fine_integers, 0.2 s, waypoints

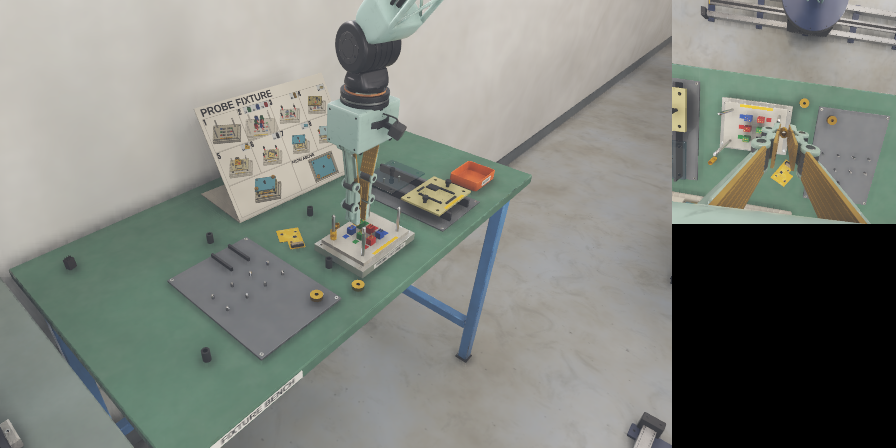R 817 -120 154, 1 1 -100, -1 100 1, 14. Base. Camera 277 534 710, 55 -60 -57, -73 -68 1
81652,-11998,15359,-98,31275,177,1450,0,0,0

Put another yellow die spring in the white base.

80758,-13240,15259,-107,31413,33,994,-1,-9,-1
